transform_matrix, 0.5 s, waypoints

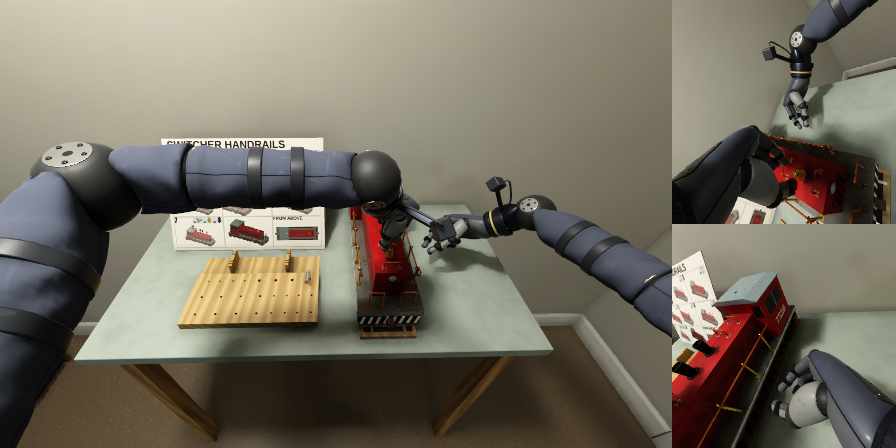R 615 -240 887, -30 75 -59, 95 15 -29, 4, tips 15 32 125, 16 60 125, 6 43 74, -10 40 66, -21 39 59. L 528 -118 994, 11 9 -99, -74 67 -2, 10, tips 15 -29 125, 15 -65 126, 7 -44 74, -10 -40 66, -22 -39 59. Base. Camera 135 -2 1377, 76 -2 -65, -2 -100 0
right matrix: 0.134 0.945 -0.298 0.615 0.646 0.145 0.749 -0.240 0.752 -0.293 -0.591 0.887; gripper: 0.004; thumb: 0.015 0.032 0.125; index: 0.016 0.060 0.125; middle: 0.006 0.043 0.074; ring: -0.010 0.040 0.066; little: -0.021 0.039 0.059
left matrix: -0.664 -0.740 0.111 0.528 -0.735 0.672 0.087 -0.118 -0.139 -0.024 -0.990 0.994; gripper: 0.010; thumb: 0.015 -0.029 0.125; index: 0.015 -0.065 0.126; middle: 0.007 -0.044 0.074; ring: -0.010 -0.040 0.066; little: -0.022 -0.039 0.059
base: 0.000 0.000 0.000

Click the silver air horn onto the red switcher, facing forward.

right matrix: 0.134 0.945 -0.298 0.615 0.646 0.145 0.749 -0.240 0.751 -0.293 -0.591 0.887; thumb: 0.015 0.032 0.124; index: 0.015 0.060 0.125; middle: 0.006 0.044 0.074; ring: -0.010 0.040 0.067
left matrix: -0.766 -0.585 0.266 0.534 -0.581 0.807 0.101 -0.071 -0.274 -0.077 -0.959 1.010; gripper: 0.009; thumb: 0.015 -0.030 0.125; index: 0.015 -0.064 0.126; ring: -0.010 -0.040 0.065; little: -0.021 -0.039 0.059
